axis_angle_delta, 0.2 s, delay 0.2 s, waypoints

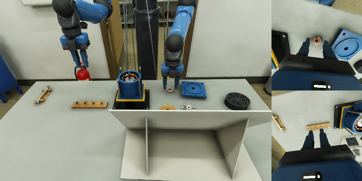R 450 -281 201, 0 0 -100, 0 100 0, 23. L 403 109 33, 0 0 -100, 0 100 0, 45. Camera 1042 -4 525, -78 -7 -63, -5 100 -6

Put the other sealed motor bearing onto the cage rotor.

right position: 0.0 0.0 0.1
left position: 0.0 0.0 -1.2; gripper: 4.5
